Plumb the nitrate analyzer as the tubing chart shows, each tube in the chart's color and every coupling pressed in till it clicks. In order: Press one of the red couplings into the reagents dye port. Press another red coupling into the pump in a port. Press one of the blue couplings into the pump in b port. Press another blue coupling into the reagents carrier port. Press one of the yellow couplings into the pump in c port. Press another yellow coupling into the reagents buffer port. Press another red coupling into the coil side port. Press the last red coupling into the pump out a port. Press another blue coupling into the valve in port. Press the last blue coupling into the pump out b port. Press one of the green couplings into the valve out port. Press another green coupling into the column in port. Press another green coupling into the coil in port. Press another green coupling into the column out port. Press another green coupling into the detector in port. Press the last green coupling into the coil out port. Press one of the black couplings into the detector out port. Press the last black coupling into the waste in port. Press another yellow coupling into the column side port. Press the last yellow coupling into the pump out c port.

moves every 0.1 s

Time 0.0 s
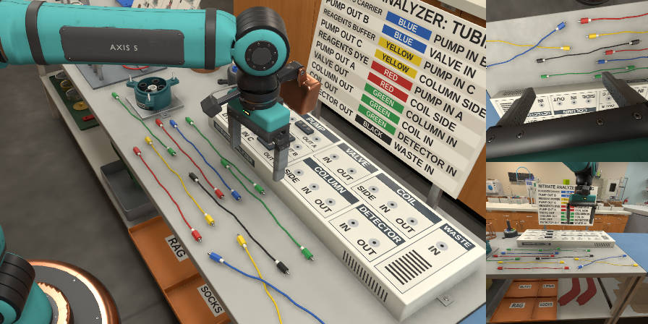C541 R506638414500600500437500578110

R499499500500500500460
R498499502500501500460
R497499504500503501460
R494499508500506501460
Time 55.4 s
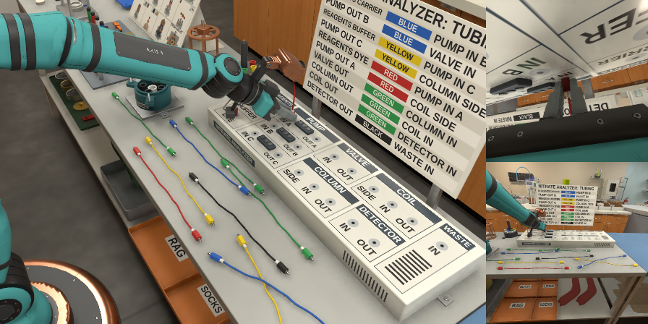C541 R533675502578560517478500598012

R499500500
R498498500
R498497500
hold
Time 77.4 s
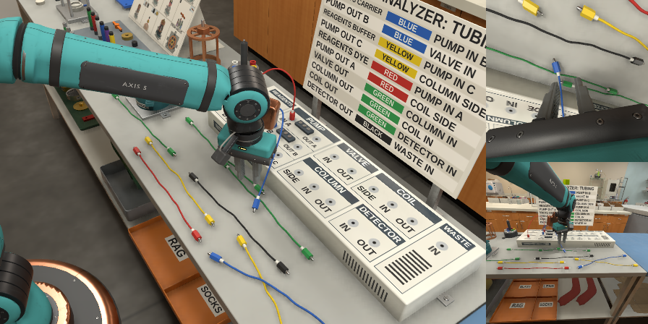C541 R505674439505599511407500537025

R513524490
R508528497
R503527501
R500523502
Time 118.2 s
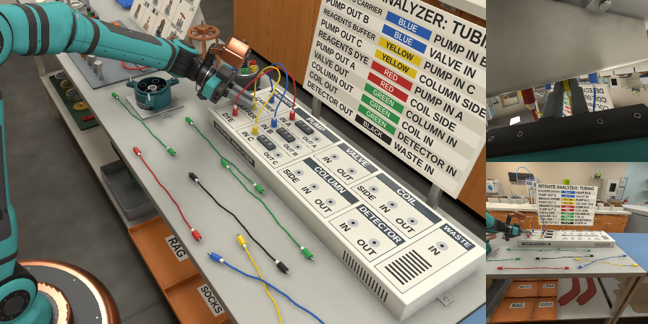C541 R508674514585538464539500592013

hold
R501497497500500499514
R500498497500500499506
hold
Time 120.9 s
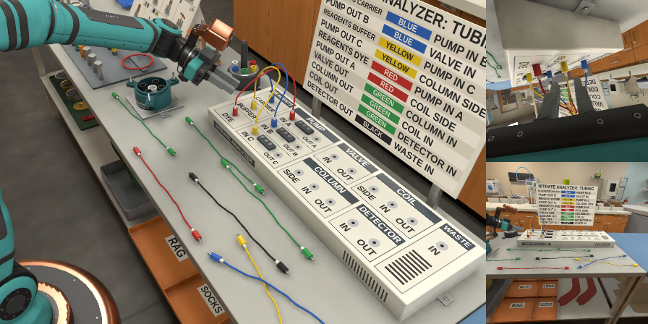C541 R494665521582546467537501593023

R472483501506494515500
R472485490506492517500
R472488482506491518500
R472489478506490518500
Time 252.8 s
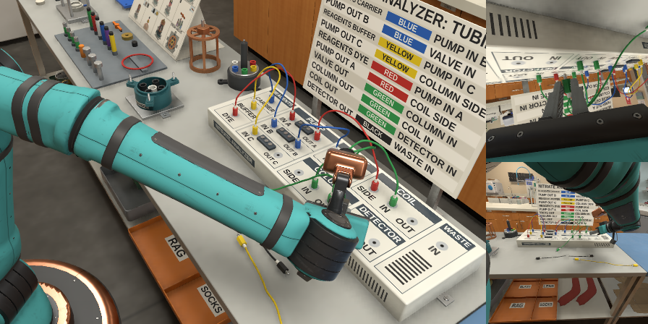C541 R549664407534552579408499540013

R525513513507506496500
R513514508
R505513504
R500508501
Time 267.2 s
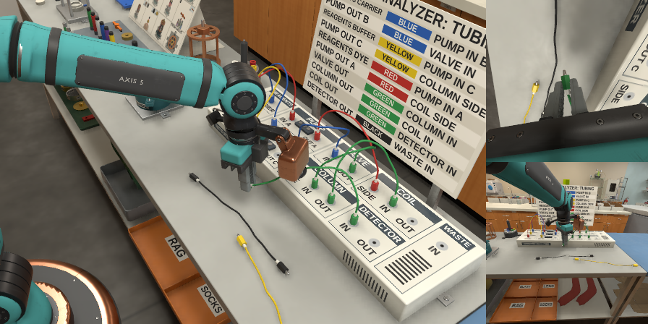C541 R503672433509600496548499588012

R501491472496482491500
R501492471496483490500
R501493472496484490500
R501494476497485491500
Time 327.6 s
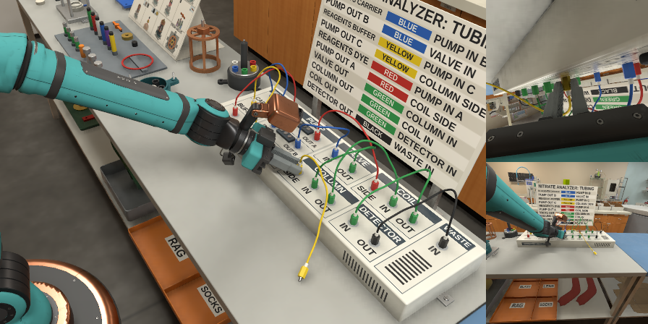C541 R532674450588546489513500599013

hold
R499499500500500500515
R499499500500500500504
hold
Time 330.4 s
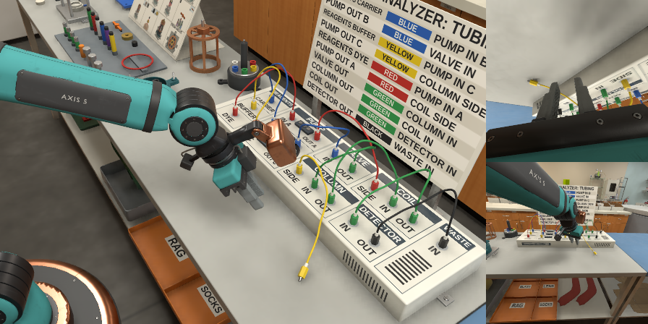C541 R509669417551586497504501600025

R506509460500490511500
R508511460499489510500
R509512462499489509500
R508510467499490507500
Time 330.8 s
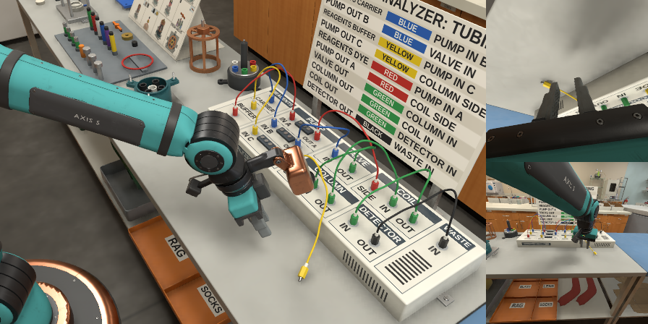C541 R512673403539592503490501600025

R508509473499492506500
R505506480500494505500
R503504486500496503500
R501502492
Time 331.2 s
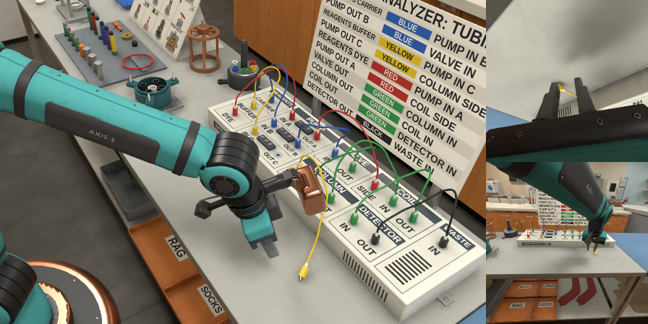C541 R514677395532594506482500598025

hold
hold
hold
R500499500500498500500
R502499499500496501500
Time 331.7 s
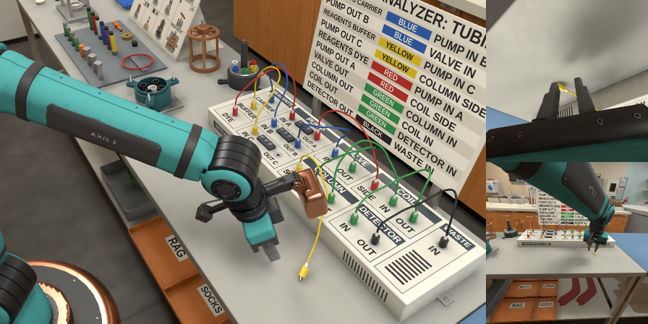C541 R515677394532594506480500598025

R504499498500494501500
R506498498500492501500
R508498497500489501500
R511499496499486502500
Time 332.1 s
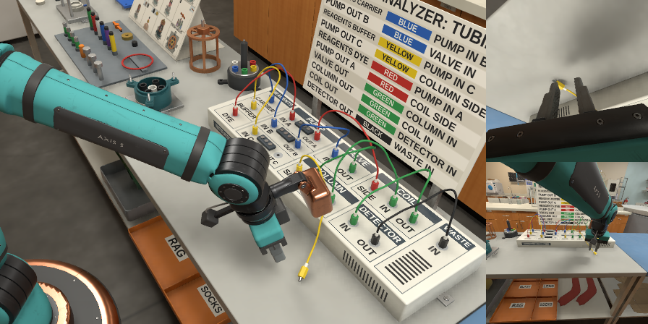C541 R517677393530595509471500596025

R512499495499484503500
R512500495499484503500
R511500496498484503500
R511500497498483503500
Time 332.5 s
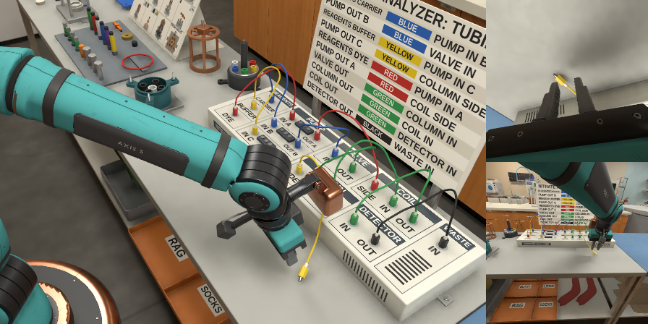C541 R522677391524596513452500588025

R510499498497483503500
R509500498497484504500
R507500498496484504500
R507501499496484504500
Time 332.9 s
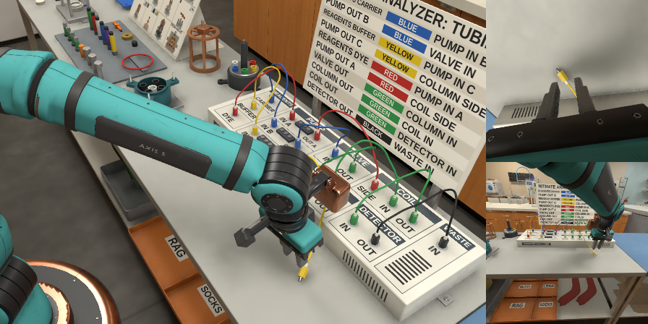C541 R526678390517598513435501576025

R506500500496484504500
R506501500496485504500
R506501501495485504500
R504502501495485504500
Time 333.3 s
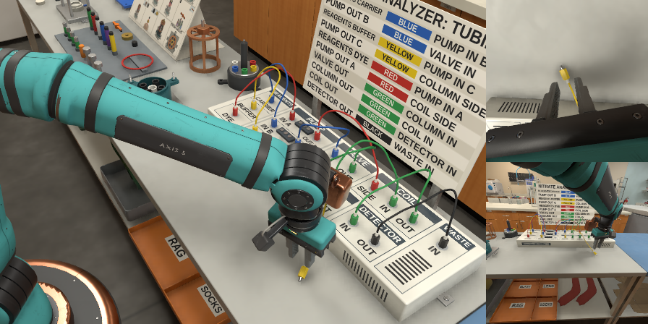C541 R528678390509599511421501561025

R503506502494485504500
R501510502493486504500
R501516503494488504500
R500519503495492503500
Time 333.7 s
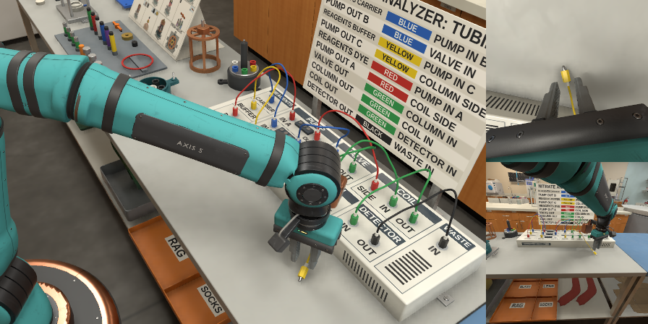C541 R530682391503600504411501546025

R499518502
R498514502499498500500
R499510501
R499507500
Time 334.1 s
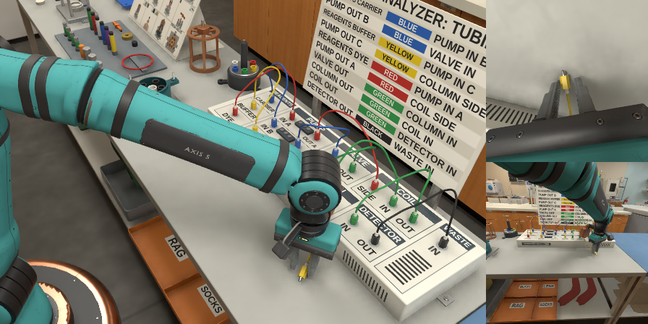C541 R530688391501600502409500542025

R499504500
R499501500
hold
hold
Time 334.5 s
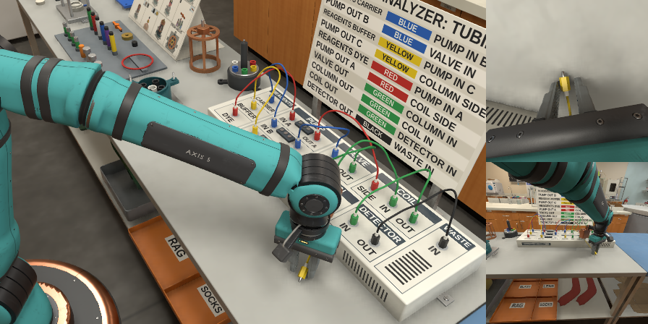C541 R530690391501600502409500542025

R500498499500500500474
R501498499
R501498499
hold
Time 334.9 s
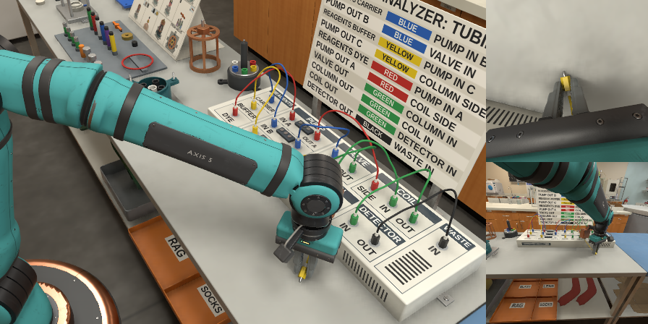C541 R531690391501600502409500542013

hold
hold
R498495500501500499500
R496492500504500498500
R493486500507500497500
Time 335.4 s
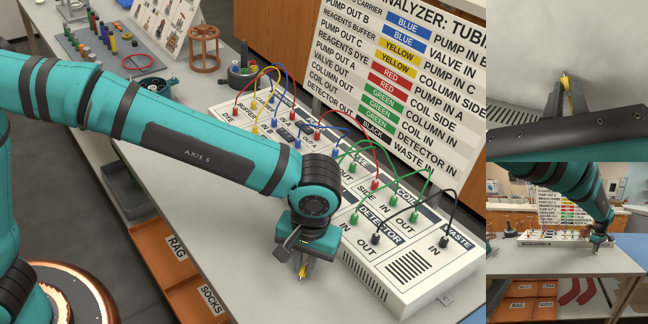C541 R530688391502600504409500542013

R490482501510500496500
R489476504512500494500
R488472508515500493500
R487471513517501492500
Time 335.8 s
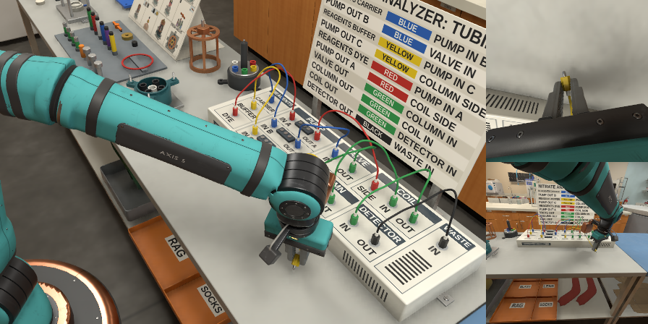C541 R526680393510597520409500542013

R485471517518501491500
R483473522518501491500
R481474524518501491500
R480476528518501492500
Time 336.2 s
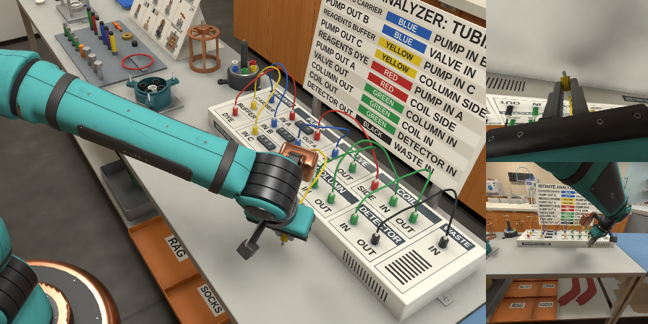C541 R520671401521589541410501544013

R478479531519501492500
R476482534519501491500
R474485535518502491500
R474489539517502491500
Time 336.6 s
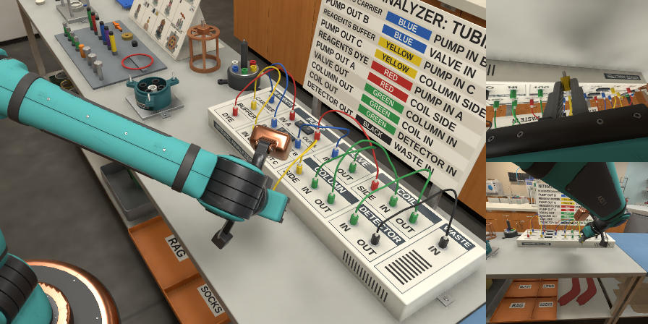C541 R512665413531574559411500546013

R475491543517502491500
R478492547516502492500
R482492549514502493500
R486493551513502493500
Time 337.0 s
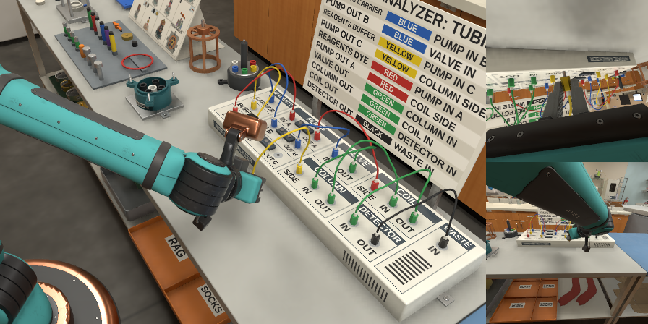C541 R505663430539559571412500548013

R491494550513502493500
R499496549512502493500
R508496547511502494500
R519498544509502495500
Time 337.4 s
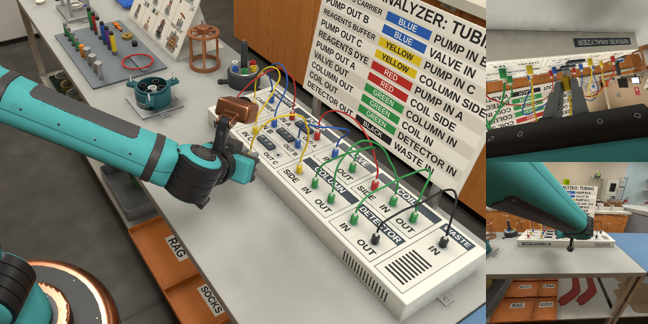C541 R506662448545544577414500551013

R528498540508501496500
R533501537506501496500
R533503535505501497500
R526508528
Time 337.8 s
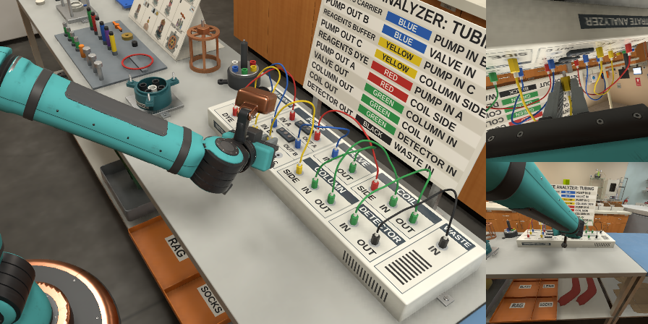C541 R517663461548537580415500552013

R519511520502500498500
R510513510
R504512504501500499500
R499507501
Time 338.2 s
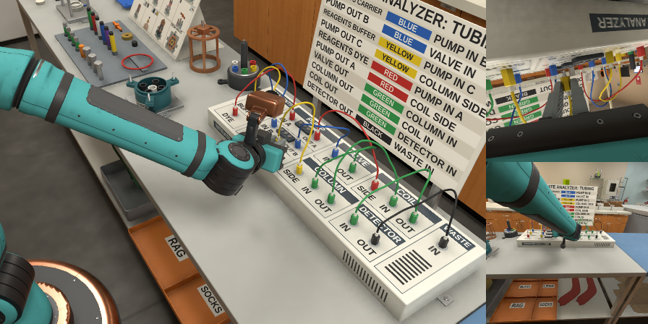C541 R521668465549535580415500552013

hold
hold
hold
hold
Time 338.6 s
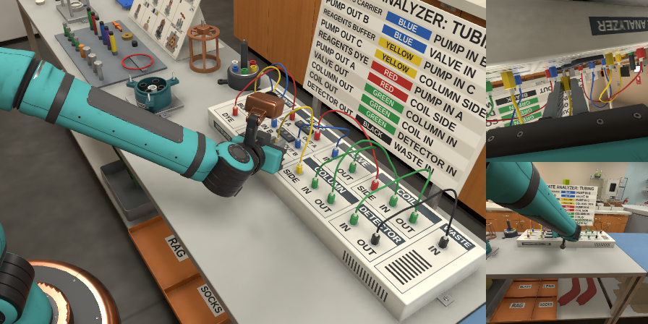C541 R521668465549535580415500552013

hold
R499499500
hold
R500499500
R501501500
R502504500
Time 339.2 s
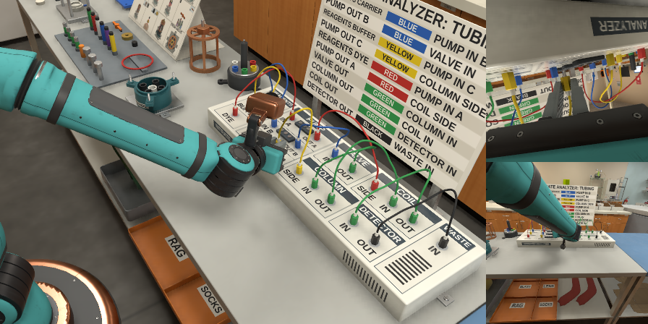C541 R522669465549535580415500552013

R502506500
R501505501
hold
hold
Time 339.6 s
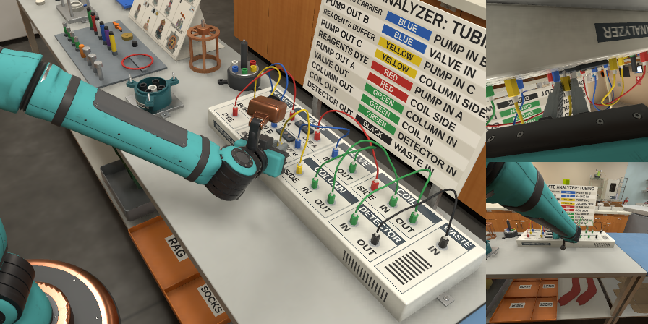C541 R522671465549535580415500552013

R498499500
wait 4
R498499500
R498500500
R499501500
R499502500
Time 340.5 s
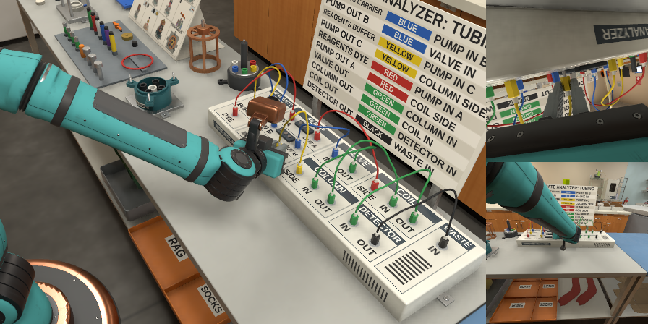C541 R522671465549535580415500552013

R499503500
R498503500
R498504500
R499505500
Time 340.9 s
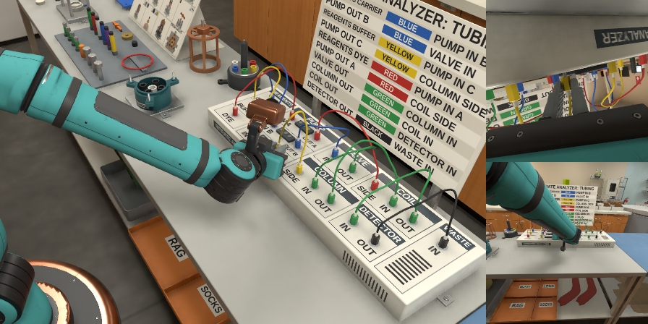C541 R522672465549534580414500552013

R499506500
R500506500
R500507500
R499507500
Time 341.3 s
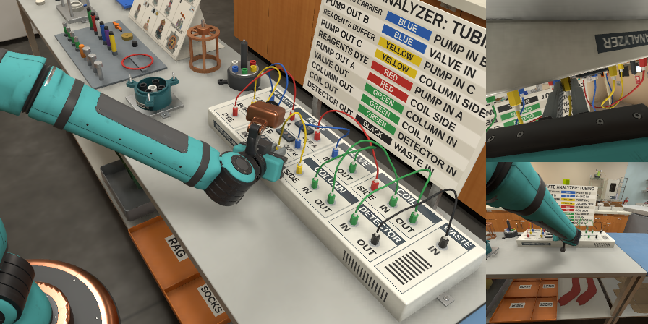C541 R522674465548534581414500552013

R499506500
R499506500
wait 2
R500505500
R500503500
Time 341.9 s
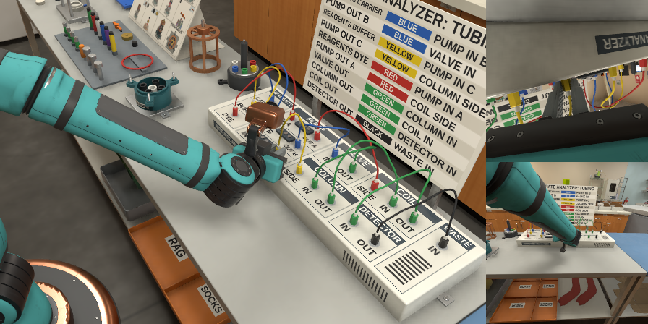C541 R522674465549533581414500552013

R500501500
R500499500
hold
R500498500
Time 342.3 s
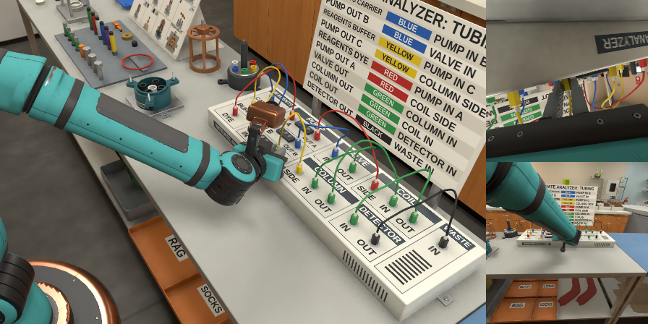C541 R522674465548535580414500552013

hold
hold
R500498500500500499514
R500498500500500499504
R500499500
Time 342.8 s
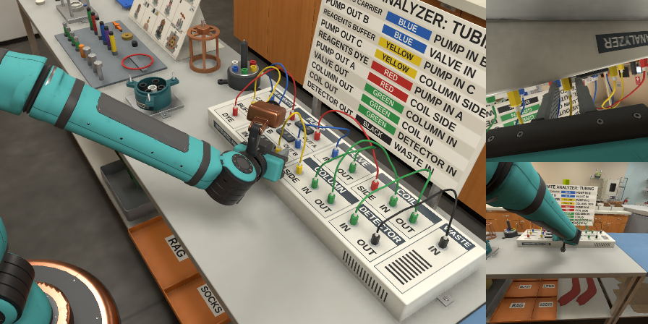C541 R522674465548535580414500552027

hold
hold
hold
R497497497
R494495493
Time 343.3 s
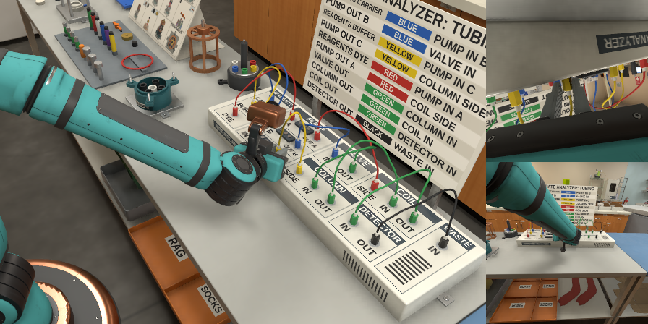C541 R522674465548535580414500552017

R491491486
R489489482499500500527
R488488481498500502500
R488488482496500503500
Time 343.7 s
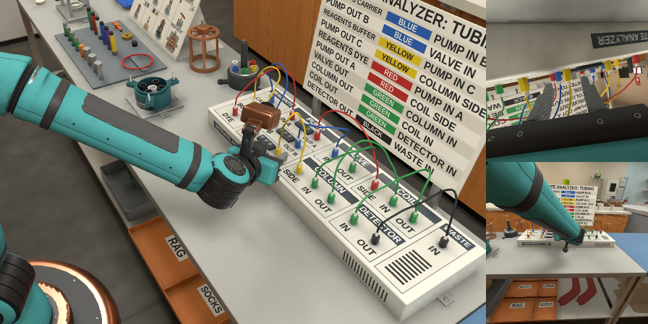C541 R518670458548537580414500552044

R490489486495500503500
R493491491495500502500
R497494495
R498496498
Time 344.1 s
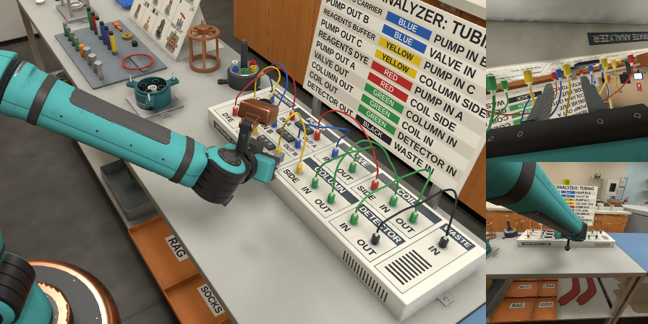C541 R516668455547542578414500552044

hold
hold
R495498498499500501525
R490496495
R483494490497500501500
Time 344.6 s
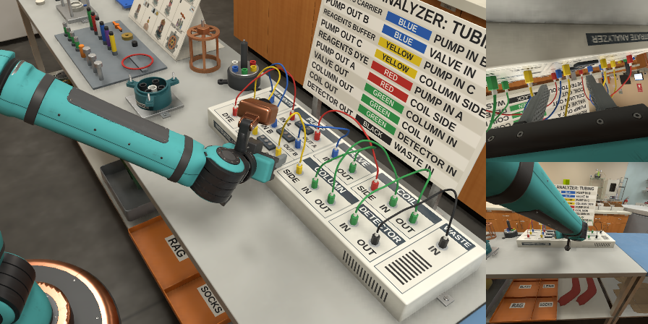C541 R515667454547543577414500552069

R477491486496500502540
R470489481495500503500
R466486477493500504500
R463483474491501505500
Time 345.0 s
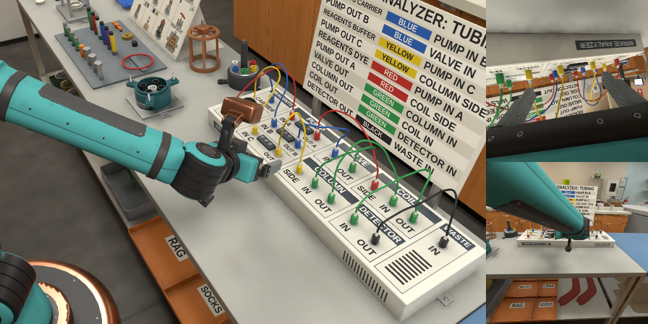C541 R505664448545549575414500552109

R462481472490501506500
R463481470489502507500
R466482470489502507500
R471484473490502506500
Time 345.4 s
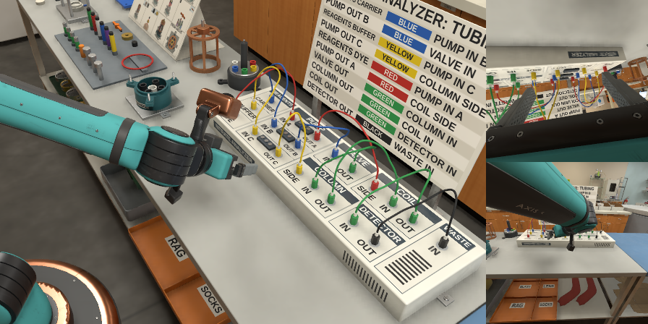C541 R492657437542561567416500554109

R476486477491501506500
R483489483493501505500
R489491488494501504500
R494495493
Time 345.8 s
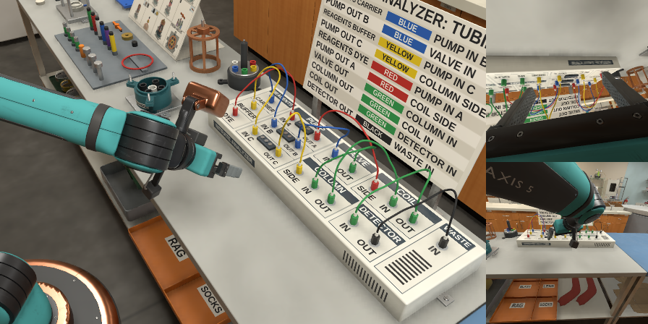C541 R485653430539570560416500555109

R497497497
hold
hold
hold
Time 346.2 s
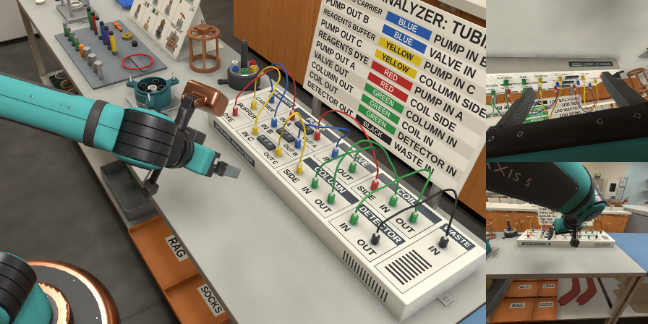C541 R485653430539571559417500555109

hold
hold
hold
hold
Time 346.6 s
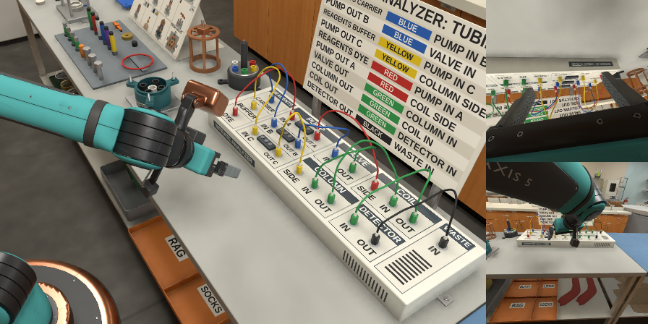C541 R485653430539571559416500555109

done
